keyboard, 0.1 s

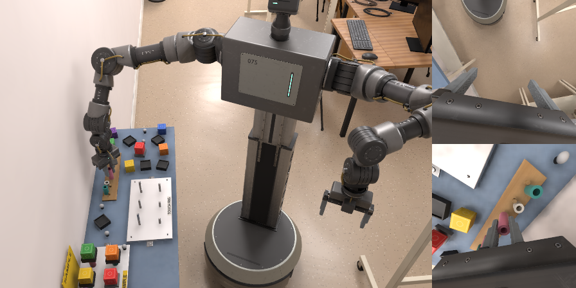R -441 1305 1164, 0 100 1, -62 0 -78, 21. L 396 988 710, 0 100 0, 93 0 -38, 110. Base. Camera 1359, 1 70 72, 100 -2 0

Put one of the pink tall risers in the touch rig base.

R> d4 r15 s2 x21
